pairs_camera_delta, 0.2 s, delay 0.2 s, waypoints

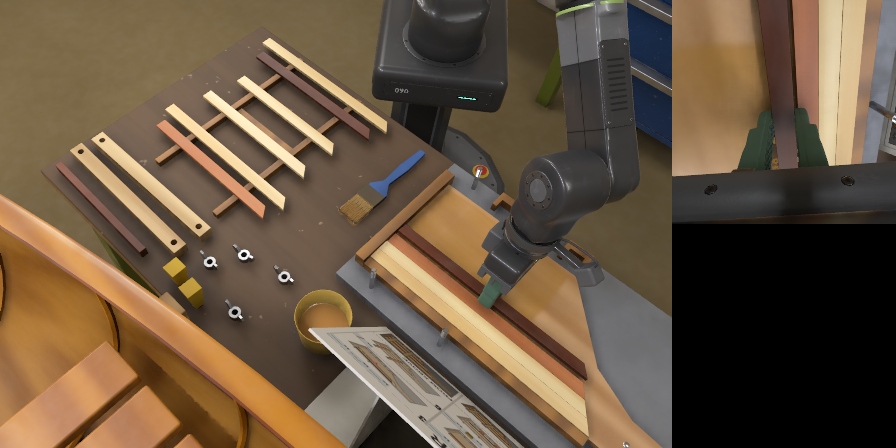R 225 100 882, -17 65 74, -67 48 -57, 18. Base. Camera 846, 2 -53 -85

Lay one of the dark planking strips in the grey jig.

position x=-2 y=+0 z=+0 rotation rx=+0.1 ry=+0.5 rz=+0.1 grip=+9 | base forward=+0 left=+0 turn_left=+0.0
